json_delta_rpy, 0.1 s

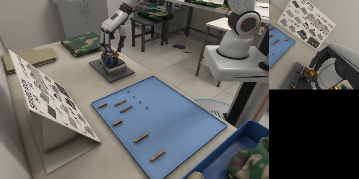R 715 108 150, 4 3 -100, 79 62 5, 27, tips 20 42 176, 34 90 177, 8 90 178, -14 58 86, -30 56 77. Base. Camera 537 955 551, 7 -79 -61, -100 -8 -2

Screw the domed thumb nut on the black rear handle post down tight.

{"arm": {"rotation": {"roll": 0.0, "pitch": 0.0, "yaw": 0.7}, "grip": 0.21}}
